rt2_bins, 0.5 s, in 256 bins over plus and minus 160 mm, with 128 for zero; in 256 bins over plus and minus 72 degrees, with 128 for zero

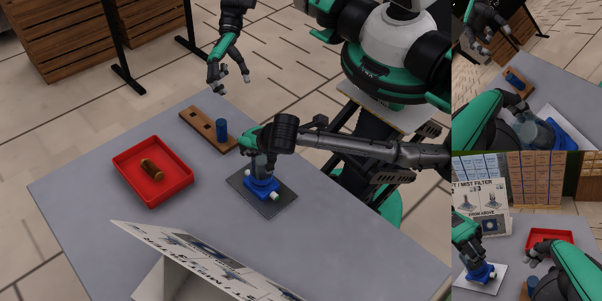R 451 -186 194, 0 64 -77, 100 0 0, 65, tips 15 7 124, 24 86 125, 6 87 125, -9 40 66, -21 39 60. L 519 19 116, 0 0 -100, 18 98 0, 48, tips 15 -13 124, 24 -76 125, 6 -76 125, -11 -43 56, -23 -42 51. Base. Camera 904 468 809, -36 -57 -74, -82 57 -5

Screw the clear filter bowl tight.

0 128 128 128 128 128 128 83 128 128 128 128 128 128 128 128 128 128 128 128 128 128 128 127 127 128 128 128 92 167 130 120 123 128 132 126 128 133 126 128 128 128 128 128 128 128 128 128
